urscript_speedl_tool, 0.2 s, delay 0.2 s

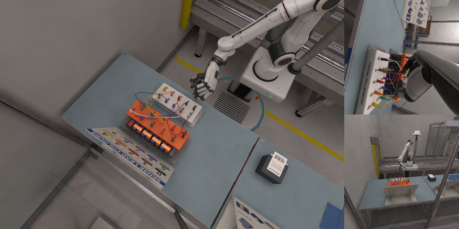R 157 947 493, -78 60 -16, 20 1 -98, 13, tips 24 43 155, 24 91 157, 9 62 105, -14 57 94, -30 55 85. Base. Camera 1113, 5 94 35, 100 -5 0

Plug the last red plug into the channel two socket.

speedl(in_tool([-0.129, 0.051, -0.108, 0.01, 0.03, 0.00]), a=5)
rq_move(231)
set_thumb([0.000, 0.000, 0.000])
set_index([0.000, 0.000, 0.000])
set_middle([0.000, 0.000, 0.000])
set_ring([0.000, 0.000, 0.000])
set_little([0.000, 0.000, 0.000])
set_base([0.000, 0.000, 0.00])
